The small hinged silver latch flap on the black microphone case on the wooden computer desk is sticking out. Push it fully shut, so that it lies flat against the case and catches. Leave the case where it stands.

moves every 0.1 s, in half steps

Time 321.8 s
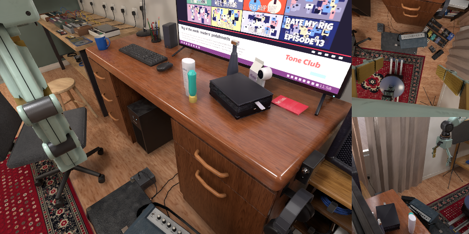C538 R447551312499600500561500421176e353405278

hold
B503500500
B510500500
B520500500
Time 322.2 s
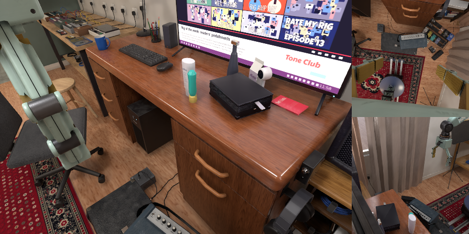C538 R449551313500600500561500421176e354405279

B531500500
B540500500
B548500500
B555500500
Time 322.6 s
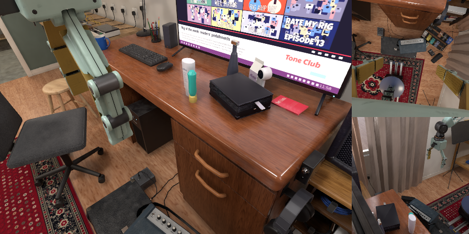C538 R463551324500600500561500421176e366405289

B560500500
B563500500
B565500500
B565500500
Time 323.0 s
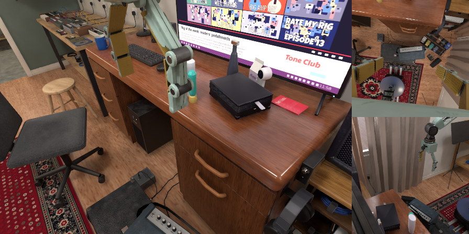C538 R485551341499600500561500421176e387405305

B564500500
B560500500
B555500500
B549500500
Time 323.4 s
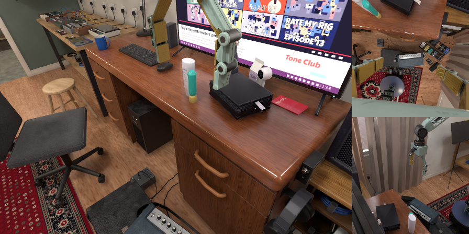C538 R504551356499600500561500421176e408405321

B542500500
B533500500
B521500500
hold
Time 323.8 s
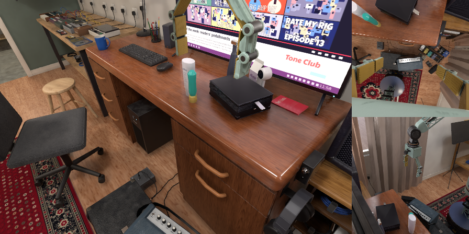C538 R514551364499600500561500421176e419405330

hold
hold
hold
hold
hold
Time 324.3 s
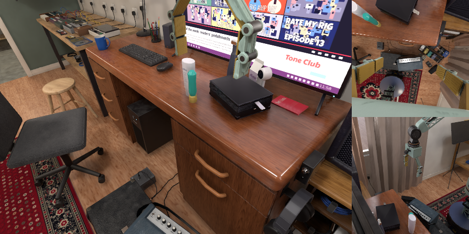C538 R514551363499600500561500421176e419405330

R504500504500504500483
R511502509501508501465
R522506515501512504500
R532508520501516504460
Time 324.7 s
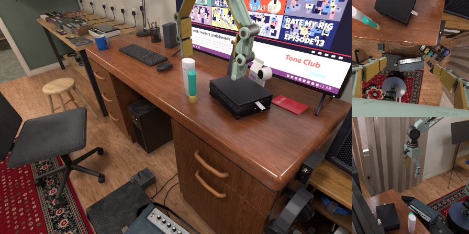C538 R516551365498600501557502418153e421407331

R540510529501522504470
R544510530501528507467
R551514535501532507500
R552516536504534507476
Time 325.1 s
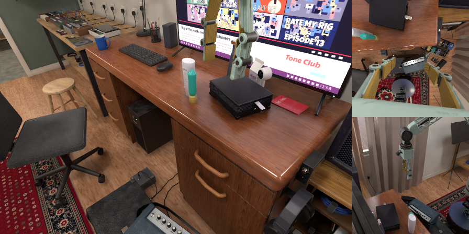C538 R525553372493600502539504408106e431417335

R551518538504534507500
R551518535504534507473
R549520536504536504500
R550522533504536504473
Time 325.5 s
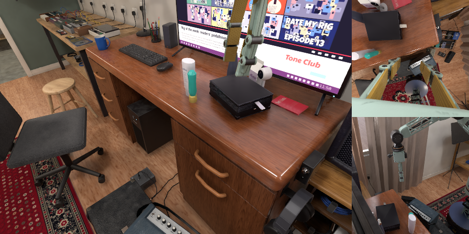C538 R534556379488599505518507402073e442430339

R548522532505536506500
R547524530505536506474
R541524530505536506500
R538524527505534506474
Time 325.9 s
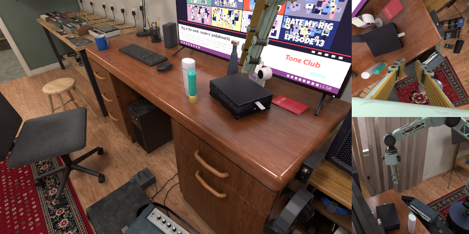C538 R545561386484598511487509401035e452443341

R537526526504534507500
R537526526504536507474
R534528526505536506500
R532530523505536506500
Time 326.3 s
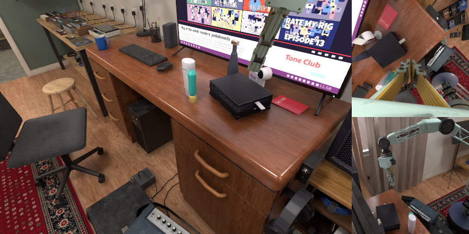C538 R552567392482597516462508408000e459457342

R530530521505536506500
R530532521504536507500
R526534520504536507500
R525536518504536504500
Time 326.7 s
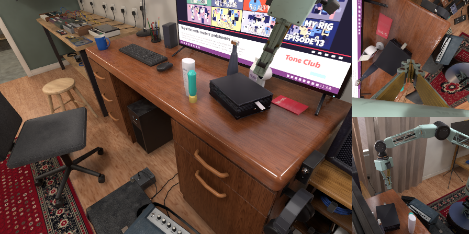C538 R558573397481596523439506421000e465468342

R522534515504536504500
R521534514505536506500
R521538514504536507500
R519536515504534507500
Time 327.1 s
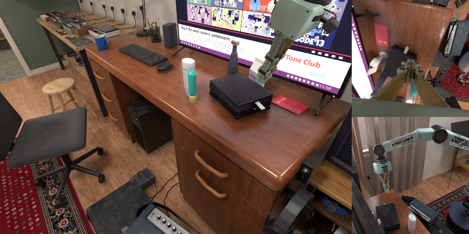C538 R563581400483594529420504440000e468475341

R516536512504532504500
R514532509504530504500
R510524505503524503500
R510522505503518503500
